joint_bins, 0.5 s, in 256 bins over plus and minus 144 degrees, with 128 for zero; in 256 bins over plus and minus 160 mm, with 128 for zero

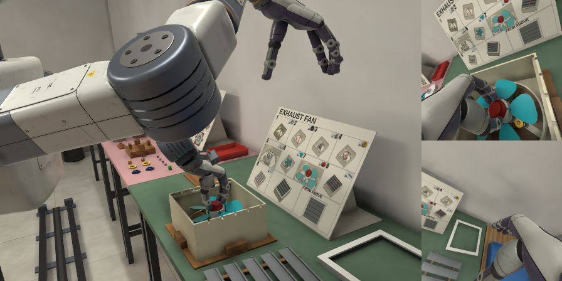R joints 100 29 -65 86 -114 99 -129, 622 -123 1260, 0 0 -100, 100 0 0, 96, tips 15 -12 123, 21 106 124, 4 106 125, -13 107 122, -28 104 102. L joints 73 32 -96 116 39 -104 124, 485 124 898, 0 -1 -100, -77 -63 0, 33, tips 15 -23 125, 24 -71 126, 7 -71 125, -10 -40 66, -22 -39 60. Torso joints 731. Base. Camera 353 -762 1346, 14 95 -29, 98 -17 -8

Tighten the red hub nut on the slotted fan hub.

128 128 128 128 128 128 128 255 128 128 128 128 128 128 128 128 128 128 128 128 128 128 128 128 128 128 128 128 128 128 28 128 125 128 128 137 128 127 130 128 128 128 128 128 128 128 128 128 128 128
